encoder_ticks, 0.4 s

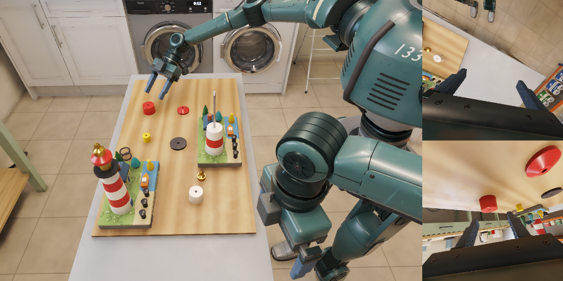R joints 49 64 -70 52 146 -47 -86, 555 -494 930, 61 47 -63, -60 80 2, 62. L joints 124 53 -117 111 -71 84 -128, 420 240 1149, 0 0 -100, 0 100 0, 110. Torso joints 503. Base. Camera 582 422 1595, -18 -67 -72, -96 27 -1
2608,2781,1251,2635,3704,1513,1071,62,3457,2649,713,3311,1236,3001,597,110,503,0,0,2048

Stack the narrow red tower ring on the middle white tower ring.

2606,2749,1255,2595,3699,1520,1061,62,3457,2649,713,3311,1236,3001,596,110,503,0,0,2048
